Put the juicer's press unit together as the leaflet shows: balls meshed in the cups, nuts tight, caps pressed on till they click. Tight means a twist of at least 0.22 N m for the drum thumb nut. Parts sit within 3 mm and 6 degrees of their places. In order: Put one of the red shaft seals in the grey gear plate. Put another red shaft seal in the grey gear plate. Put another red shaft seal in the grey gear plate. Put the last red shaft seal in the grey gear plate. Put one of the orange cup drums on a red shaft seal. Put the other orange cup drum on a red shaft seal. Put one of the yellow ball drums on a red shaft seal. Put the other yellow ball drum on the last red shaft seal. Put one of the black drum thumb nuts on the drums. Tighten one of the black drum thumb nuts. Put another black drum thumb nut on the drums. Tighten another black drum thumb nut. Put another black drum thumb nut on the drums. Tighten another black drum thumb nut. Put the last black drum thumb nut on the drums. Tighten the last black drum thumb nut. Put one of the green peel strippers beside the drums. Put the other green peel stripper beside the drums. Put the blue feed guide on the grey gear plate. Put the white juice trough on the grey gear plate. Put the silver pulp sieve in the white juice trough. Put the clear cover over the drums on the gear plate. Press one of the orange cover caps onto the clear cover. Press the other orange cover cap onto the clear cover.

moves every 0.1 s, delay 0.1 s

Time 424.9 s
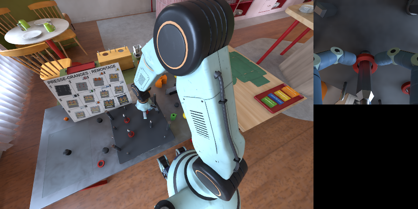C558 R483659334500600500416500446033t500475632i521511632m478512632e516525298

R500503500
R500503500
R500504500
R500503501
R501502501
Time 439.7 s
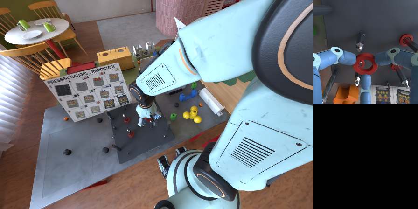C558 R490633310500600499400500503032t500475632i521512632m479512632e536508272

R505507501
hold
R501500499501501500500
hold
R500500500
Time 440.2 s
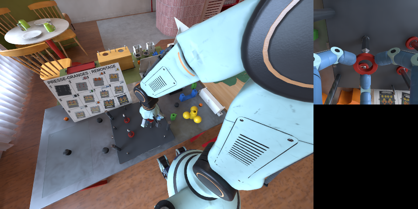C558 R492637311500600500400500505032t500475632i521512632m479512632e535508273

hold
hold
hold
R500503500
R499505500
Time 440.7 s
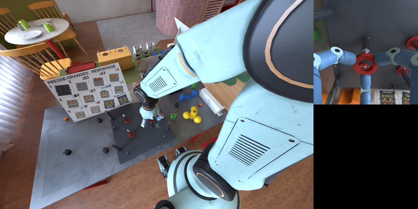C558 R492637311500600500400500505032t500475632i521512632m479512632e535508273

R499506500
R500506500
R500505500
R500505501
R500505501
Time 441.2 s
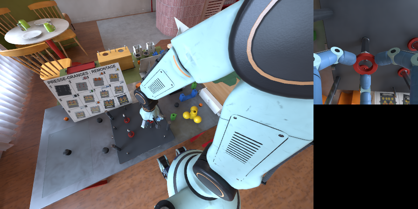C558 R492640311500600500400500505032t500475632i521512632m479512632e533509275

R500506500
R500506500
R500506500
R500505500
R500505500
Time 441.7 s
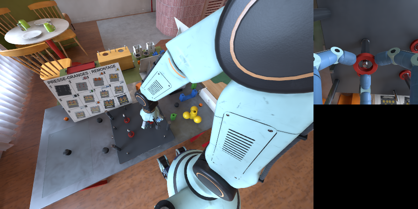C558 R492643311500600500400500505032t500475632i521512632m479512632e531510277

R500506500
R500506500
R500506500
R501505500
R501505501
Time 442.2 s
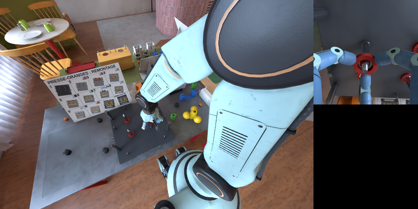C558 R492646311500600500400500505032t500475632i521512632m479512632e529511279

R500506501
R500506500
R500505499
R500505500
R500506500
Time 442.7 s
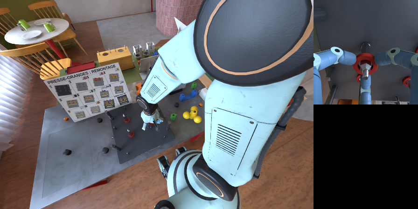C558 R492649311500600500400500505032t500475632i521512632m479512632e527512281

R500506500
R500505500
R500505500
R500505500
R500506500
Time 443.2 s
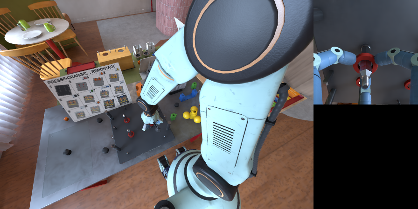C558 R492652311500600500400500505032t500475632i521512632m479512632e525514283

R500506500
R499506500
R499505500
R500505500
R500506500
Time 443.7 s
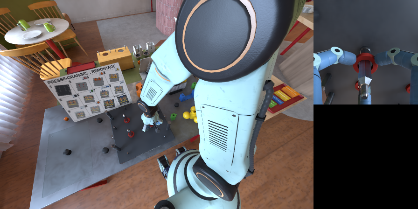C558 R492655311500600500400500505032t500475632i521512632m479512632e523515286

R500506500
R500506500t500503498i496498499m504499499
R500506500
R500505500
R500503500
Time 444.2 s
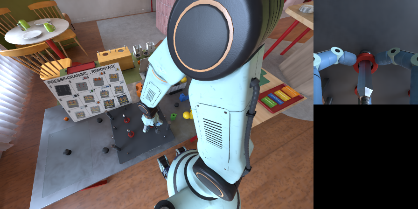C558 R492659311500600500400500505033t500476631i521512633m479512633e521517288

R500503500
R500504500
R500504501
R500503501
hold
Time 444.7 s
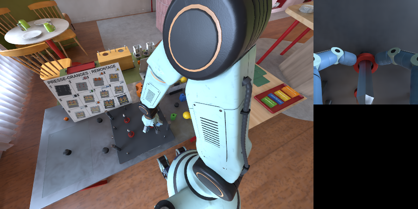C558 R492661311500600500400500505033t500476631i521512633m479513633e519518289

hold
hold
Rt500501500i497498499m502498499
Rt500501500i499500500m501500500
Rt500498500i502501500m498501500
Rt500496500i504502500m497502500
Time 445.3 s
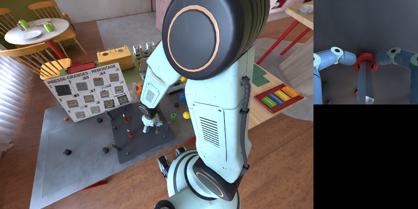C558 R492661311500600500400500505034t500475632i521512633m478513633e519518290

Rt500493500i507504499m494504499
hold
Ri503502500m496502500
hold
Rt500500501
hold
